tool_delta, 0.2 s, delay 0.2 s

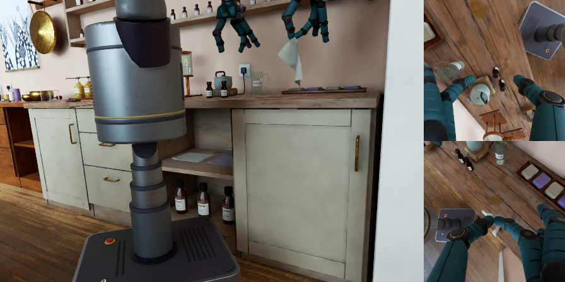R 380 -195 1364, -21 83 51, 96 8 27, 0, tips 0 -15 233, 37 124 232, 0 11 234, -37 139 227. L 116 -179 1664, 1 100 1, -82 1 -57, 104, tips 0 68 232, 37 -160 210, 0 -65 234, -37 -164 207. Camera 992, -1 20 98, 100 5 0

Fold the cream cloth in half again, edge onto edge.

R500500500500500500501t500531484i500500500m500457476r500504498 L500500500500500500501t500500500i500495495m500500500r500500500
